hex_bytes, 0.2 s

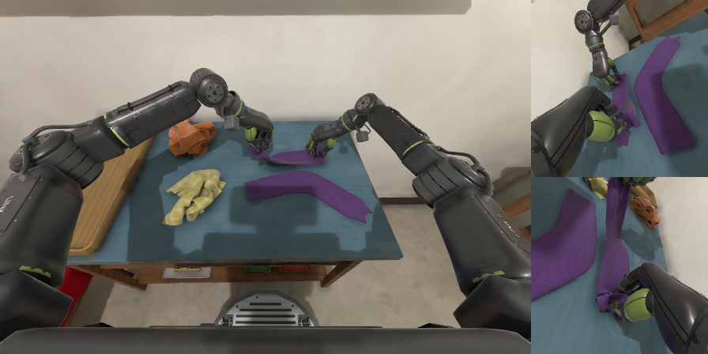R 194 516 514, 0 100 0, -98 0 21, 6, tips 15 38 123, 21 59 125, 4 60 125, -12 57 122, -28 58 109. L -17 403 426, 0 100 -1, -93 -1 -36, 0, tips 17 -47 121, 16 -59 126, 4 -52 124, -12 -50 122, -27 -52 110. Base. Head 0 51. Camera 1291, 0 78 62, 100 0 0

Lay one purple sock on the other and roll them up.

8018147FE800800800FFF80D8407E68007D47FE8007F17F980080080080B7E9800800800800800800800FFF800800800800800800800800800800800800800800800800800800800800
